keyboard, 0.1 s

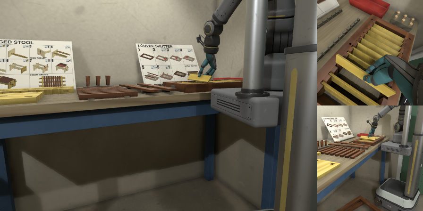R 200 31 993, -60 78 14, 78 54 32, 1, tips 13 32 105, 18 46 105, 4 46 105. Base. Camera 893, 0 17 99, 100 2 0

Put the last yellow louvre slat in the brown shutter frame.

> f1 x1
